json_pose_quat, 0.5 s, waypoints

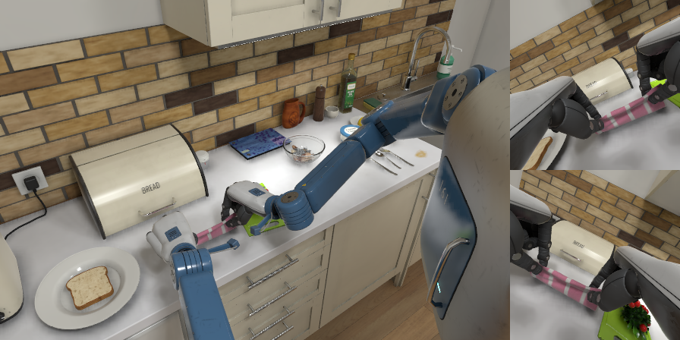R 627 -381 983, 49 -15 -86, 65 -59 48, 0, tips 18 52 176, 25 69 177, 9 65 88, -15 62 79, -32 60 72. L 727 -267 983, 19 -49 -85, -65 59 -48, 0, tips 22 -53 178, 24 -72 178, 9 -65 89, -15 -62 79, -32 -59 72. Camera 370 439 1765, 16 -80 -58, -98 -19 -2
{"right": {"position": [0.627, -0.381, 0.983], "rotation": [0.181, 0.869, 0.417, 0.197], "gripper": 0.000, "thumb": [0.018, 0.052, 0.176], "index": [0.025, 0.069, 0.177], "middle": [0.009, 0.065, 0.088], "ring": [-0.015, 0.062, 0.079], "little": [-0.032, 0.060, 0.072]}, "left": {"position": [0.727, -0.267, 0.983], "rotation": [0.005, 0.363, -0.892, 0.272], "gripper": 0.000, "thumb": [0.022, -0.053, 0.178], "index": [0.024, -0.072, 0.178], "middle": [0.009, -0.065, 0.089], "ring": [-0.015, -0.062, 0.079], "little": [-0.032, -0.059, 0.072]}}

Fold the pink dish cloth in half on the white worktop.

{"right": {"position": [0.594, -0.349, 0.950], "rotation": [0.132, 0.883, 0.416, 0.175], "thumb": [0.023, 0.071, 0.171], "index": [0.027, 0.052, 0.170], "middle": [0.009, 0.065, 0.089], "ring": [-0.014, 0.062, 0.078], "little": [-0.032, 0.060, 0.071]}, "left": {"position": [0.694, -0.236, 0.951], "rotation": [0.027, 0.369, -0.902, 0.223], "thumb": [0.026, -0.095, 0.159], "index": [0.032, -0.032, 0.157], "middle": [0.009, -0.065, 0.088], "little": [-0.031, -0.059, 0.072]}}
